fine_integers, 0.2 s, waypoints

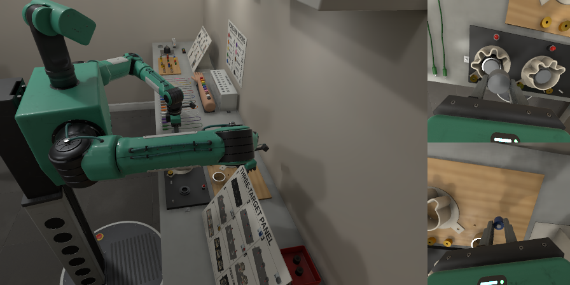R 646 -106 55, 0 0 -100, 15 -99 0, 22. L 430 239 102, 0 0 -100, -15 -99 0, 49. Base. Camera 215 -825 900, 29 73 -62, 94 -34 3
64576,-10627,5509,31314,2413,-53,2235,42960,23854,10185,-31309,2415,6,4884,0,0,0

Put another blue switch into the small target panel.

63230,-10396,9022,31324,2415,-64,28,42956,23860,10188,-31302,2420,8,3915,-4,-1,0
